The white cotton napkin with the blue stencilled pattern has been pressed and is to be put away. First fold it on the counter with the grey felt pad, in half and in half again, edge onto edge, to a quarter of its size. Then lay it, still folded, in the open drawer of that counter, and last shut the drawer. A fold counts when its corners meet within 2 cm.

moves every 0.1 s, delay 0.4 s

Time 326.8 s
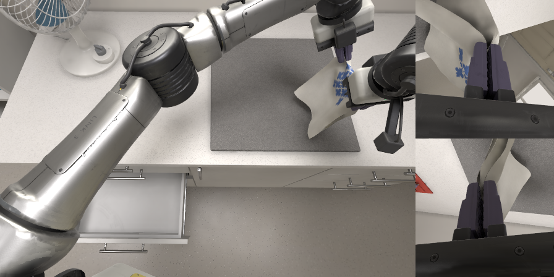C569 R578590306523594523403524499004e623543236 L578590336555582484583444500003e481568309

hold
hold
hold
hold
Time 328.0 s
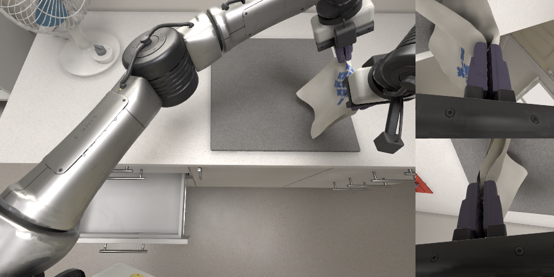C569 R578590306523594523403524499004e623543236 L578590336555582484583444500003e481568309

hold
hold
hold
hold
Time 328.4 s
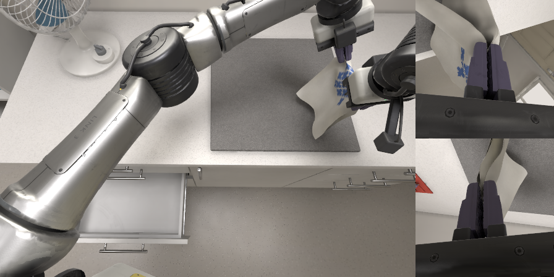C569 R578590306523594523403524499004e623543236 L578590336555582484583444500003e481568309

hold
hold
hold
hold
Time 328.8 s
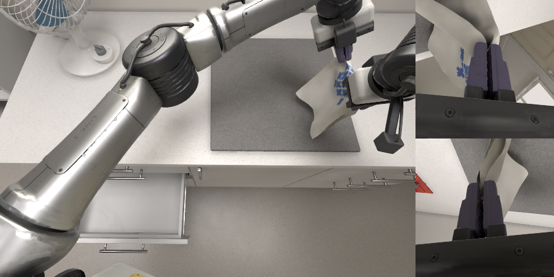C569 R578590306523594523403524499004e623543236 L578590336555582484583444500003e481568309

hold
hold
hold
R499502500 L499502500
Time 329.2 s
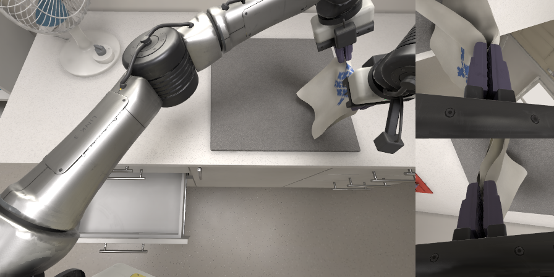C569 R578590306523594523403524499004e623543236 L578590336555582484583444500003e481568309

R493513500 L493513500
R485524500 L485524500e479514511
R474525499500500499500e489504518 L475525500500500501500e469516514
R467516499500500498500 L467516500
R463508500500500498500 L463509500500500502500
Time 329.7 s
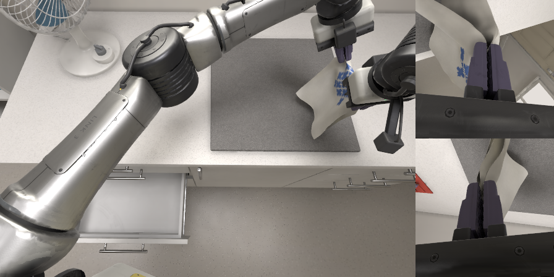C569 R578590306523594523403524500004e623543236 L578590336555582484583444500003e480569309

R462506499500500498500 L461505499499500502500
R460506499500500498500 L460505498499500502500
R459507499500500498500 L459507499499500502500
R459508499500500498500 L459509500500500503500e460506506
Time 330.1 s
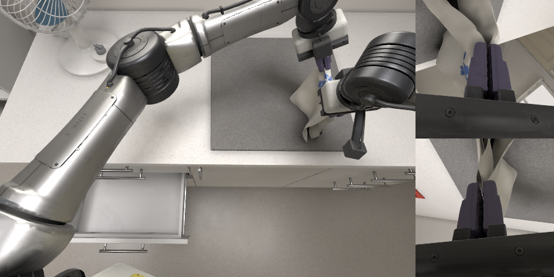C569 R567599306525594523403526500004e617544245 L567599336554582484583445500003e465575316

R460509499 L459510500e461505505
R460511500499500498500 L460512499500501502500e462506503
R461514500499500498500 L462515500500501503500e465507501
R464518500500500497500 L465518500500500504500
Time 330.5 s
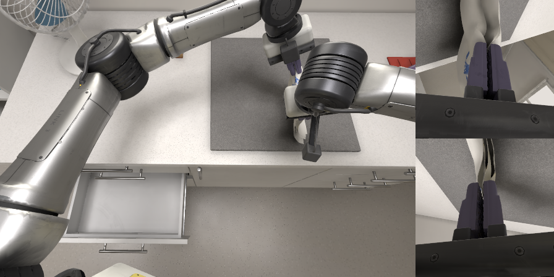C569 R552601305528593523404528500004e609543254 L553601335552584484585447501003e452578319

R468522500501500497500 L467522500499500505500
R470524500500500497500 L469524500499500505500
R471525500500500497500 L470525500500500506500
R472525500500499497500 L472525501500500505500
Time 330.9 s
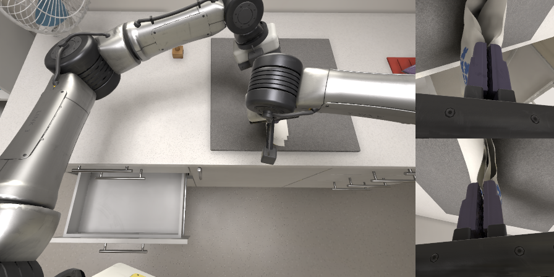C569 R536606305530593522405531499004e596545265 L536606335549586484587450500002e437581320

R475524500 L475524501500500504500
R478523500500500499500 L478523500500500503500
R481522500 L481522500500500503500
R482522500 L483522500
